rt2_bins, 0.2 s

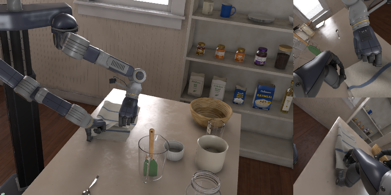R 437 230 3, -1 14 -99, -58 81 12, 21, tips 16 22 106, 17 73 108, 6 43 74, -10 40 66, -22 39 59. L 497 335 74, -13 -6 -99, -80 60 7, 0, tips 18 -39 105, 19 -49 108, 7 -45 62, -10 -44 56, -22 -42 51. Camera 1602 -218 904, -75 46 -48, 48 87 7

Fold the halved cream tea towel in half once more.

0 128 131 128 128 128 128 218 128 130 128 128 126 128 128 128 128 128 128 128 128 128 128 128 128 128 128 128 128 255 128 128 128 128 128 128 128 128 128 128 128 128 128 128 128
